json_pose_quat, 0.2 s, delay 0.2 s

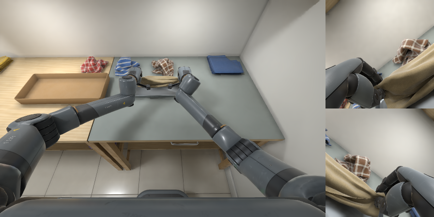R 745 -106 62, 42 0 -91, 91 0 42, 0, tips 18 45 121, 25 59 125, 6 52 122, -14 43 57. L 742 139 61, 43 0 -90, -90 0 -43, 0, tips 19 -45 121, 25 -62 125, 6 -58 124, -14 -43 57. Base. Head 0 54. Camera 123 0 629, 58 0 -81, 0 -100 0
{"right": {"position": [0.745, -0.106, 0.062], "rotation": [0.154, 0.691, 0.690, 0.152], "gripper": 0.000, "thumb": [0.018, 0.045, 0.121], "index": [0.025, 0.059, 0.125], "middle": [0.006, 0.052, 0.122], "ring": [-0.014, 0.043, 0.057]}, "left": {"position": [0.742, 0.139, 0.061], "rotation": [0.157, -0.689, 0.690, -0.155], "gripper": 0.000, "thumb": [0.019, -0.045, 0.121], "index": [0.025, -0.062, 0.125], "middle": [0.006, -0.058, 0.124], "ring": [-0.014, -0.043, 0.057]}, "base": [0.000, 0.000, 0.000], "head": [0.000, 0.949]}

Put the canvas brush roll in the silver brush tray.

{"right": {"position": [0.748, -0.106, 0.049], "rotation": [0.168, 0.688, 0.685, 0.171], "thumb": [0.021, 0.072, 0.105], "index": [0.023, 0.038, 0.116], "middle": [0.006, 0.040, 0.115], "ring": [-0.013, 0.043, 0.057]}, "left": {"position": [0.745, 0.140, 0.049], "rotation": [0.168, -0.686, 0.687, -0.170], "thumb": [0.022, -0.070, 0.107], "index": [0.023, -0.041, 0.117], "middle": [0.006, -0.042, 0.116], "ring": [-0.013, -0.043, 0.057]}}
